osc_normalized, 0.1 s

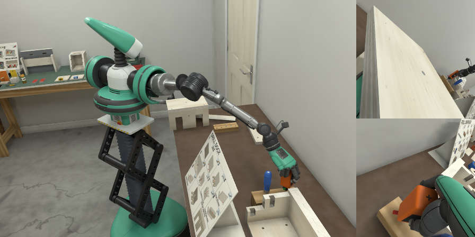R 39 -909 168, 15 -6 -99, -35 -94 0, 35, tips 6 23 123, 23 71 125, 7 75 125, -10 43 56, -22 41 51. L 393 -123 104, -71 -70 -1, -70 71 -2, 13, tips 14 -30 124, 20 -57 125, 4 -58 125, -12 -58 121, -28 -57 109. Base. Camera -924 -1190 971, 66 58 -48, 63 -78 -8

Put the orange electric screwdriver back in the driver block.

[0.000, 0.002, -0.003, 0.000, 0.000, 0.000, 0.56, -0.023, -0.106, 0.035, 0.005, 0.046, 0.013, 0.004, 0.053, 0.018, 0.000, 0.000, 0.000, 0.000, 0.000, 0.000, 0.000, 0.000, 0.000, 0.000, 0.000, 0.000, 1.00, 0.000, 0.000, 0.000, 0.000, 0.000, 0.000, 0.000, 0.000, 0.000, 0.000, 0.000, 0.000, 0.000, 0.000, 0.000, 0.000, 0.000, 0.000]
